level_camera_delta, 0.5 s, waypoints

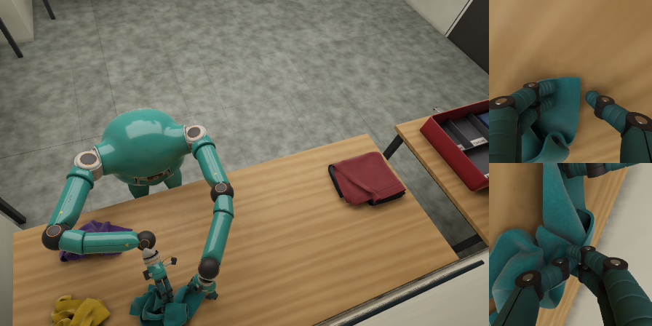R -188 1267 219, 34 61 -71, 53 -75 -40, 0, tips 0 2 144, 12 2 146, -12 -1 146. L -60 1311 247, -12 98 -15, 88 4 -48, 36, tips 0 27 145, 12 -25 146, -12 -26 146. Base. Camera 2130, 7 83 55, 100 -8 0

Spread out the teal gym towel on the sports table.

R500500500t500524483i500480488m500478487 L500503499500500500489t500493500i500506500m500508500 B500500500
